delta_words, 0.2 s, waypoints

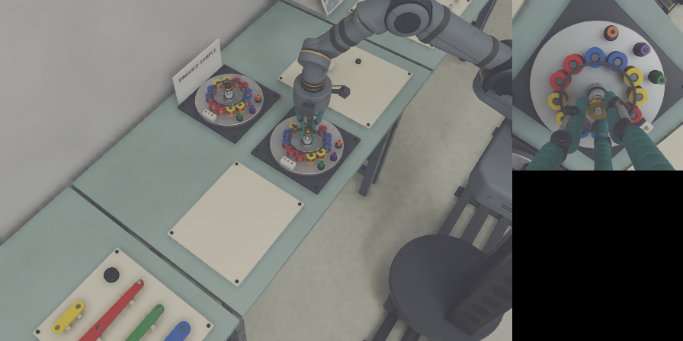R 130 1102 854, 1 100 0, 73 -1 -69, 26. Base. Camera 2035, -2 84 55, 100 2 0

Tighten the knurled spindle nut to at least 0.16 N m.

R right 0 cw 49 close 10 B500500500
